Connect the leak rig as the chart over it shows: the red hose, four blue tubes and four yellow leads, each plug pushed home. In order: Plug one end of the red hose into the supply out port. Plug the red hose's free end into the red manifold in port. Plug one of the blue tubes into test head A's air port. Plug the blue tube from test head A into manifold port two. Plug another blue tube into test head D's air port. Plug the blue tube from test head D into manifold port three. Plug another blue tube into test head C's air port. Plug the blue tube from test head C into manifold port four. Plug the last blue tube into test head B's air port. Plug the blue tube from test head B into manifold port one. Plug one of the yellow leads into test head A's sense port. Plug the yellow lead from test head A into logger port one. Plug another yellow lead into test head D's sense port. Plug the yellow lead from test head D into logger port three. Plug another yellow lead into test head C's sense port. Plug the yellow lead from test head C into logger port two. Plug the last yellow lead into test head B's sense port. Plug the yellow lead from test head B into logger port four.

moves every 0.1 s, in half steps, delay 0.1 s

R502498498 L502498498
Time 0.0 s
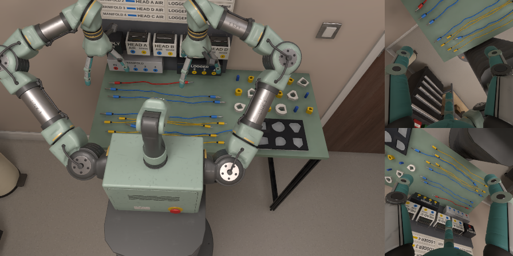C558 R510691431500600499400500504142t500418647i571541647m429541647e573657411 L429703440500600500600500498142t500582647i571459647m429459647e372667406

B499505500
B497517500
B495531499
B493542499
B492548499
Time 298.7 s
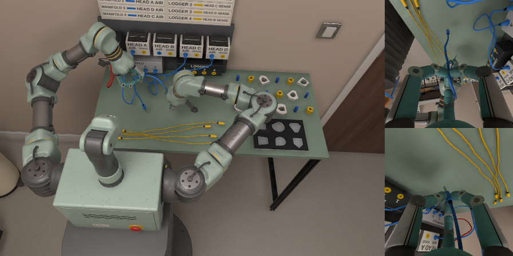C558 R490758446481592534408495462009t500487646i511506646m489506645e567705402 L454728446541591499476512596000t500509633i507496634m496497633e375712426

R474448517531480468500 L475502497490482499500
R474450519529480469500 L475502497490480501500
R472450519529480469500 L475502497490480501500
R472450521531480468500 L476500499492480501500
R474452521531480468500 L477502497492482501500
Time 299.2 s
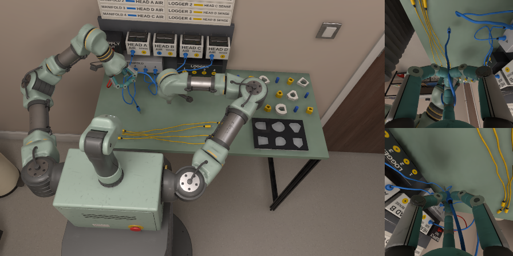C558 R485747451495585552417526450009t500487646i511506646m489506645e557694408 L448729446543590498462520590000t500509633i507496634m496497633e370715425

R476458523531480468500 L481502496492482501500
R479470525531480468500 L485504496490482501500
R479480529531480470500 L490502497490480501500
R482492534531480470500 L492502497490480501500
R484498538529480471500 L492502497492480501500
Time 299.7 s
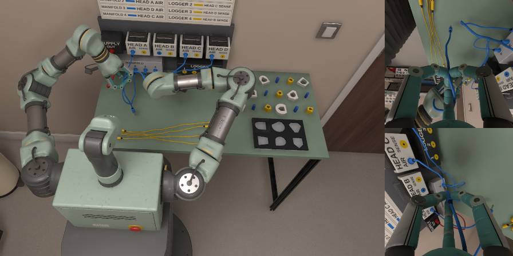C558 R480739457505571570435555448009t500487646i511506646m489506645e547688412 L444730446543590498449526582000t500509633i507496634m496497633e367717424

R486500540529482469500 L494502497492480501500
R486500540531480468500 L496502496492480499500
R486502540531480468500 L496502496492480499500
R486504540531480470500i487494493m511495494 L496502496492482501500
R487506542529482471500 L498502496490482501500
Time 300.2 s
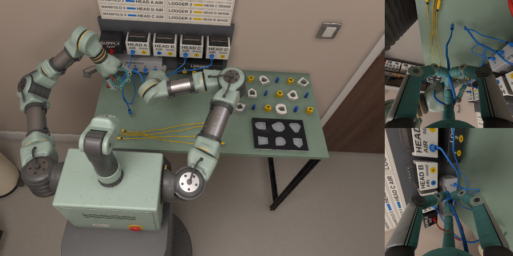C558 R477739466507554584456577454009t500487646i511506646m489506645e541693416 L442731446543590499439530573000t500509633i507496634m496497633e366719423

R487508544529482471500 L498502498490482501500
R487514548525482473500 L500500498490480501500
R488518552524484477500 L500498498492480501500
R489524560520486482500t500510495i487492492m512494493 L500498496492480501500
R489524562516490484500t500511494i485491490m514493492 L500498496492482499500
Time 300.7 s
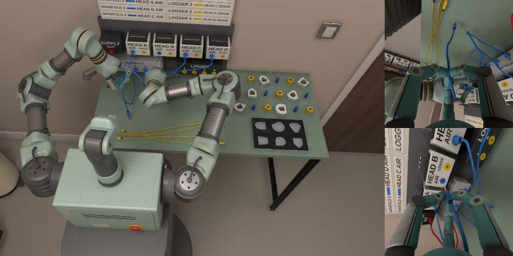C558 R474741477505535594480592467009t500487646i511506646m489506646e538701418 L442732446543590499429535561000t500509633i507496633m497497633e366720423

R493518545511494491500t500513493i483490489m516492490 L500496496494488499500
R497506523506496495500i482490489m517492490
hold
L502498498
R502498496
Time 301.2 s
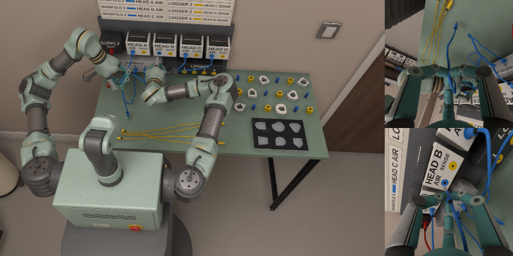C558 R472745487502525597490596475009t500487645i511506646m490506645e536705420 L441732446543590499423538552000t500509633i507496633m497497633e366721423

hold
hold
L502498498
R502498496 L502498498
hold
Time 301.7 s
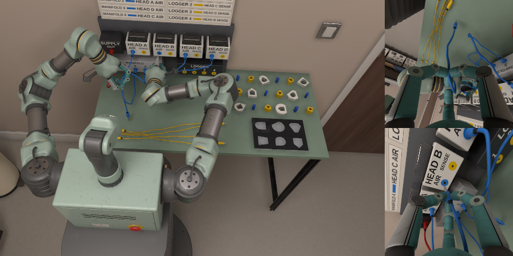C558 R472745487501526597490596475009t500488645i511506646m490506645e537705420 L442732446543590499423537552000t500509633i507496633m497497633e366721423

R502498496
hold
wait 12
R501498510498502500500 L501498510
R502496522498504500500 L500498520
R501496526498504500500 L501496522
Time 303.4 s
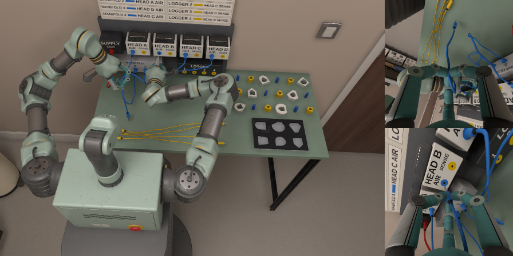C558 R472746487501526597490596475009t500488645i511506646m490506645e537705420 L442732446543590499423537552000t500509633i507496633m497497633e366721423

R500496520 L500496518
R502496514 L501496512
R501496512 L501496510
hold
R500498502
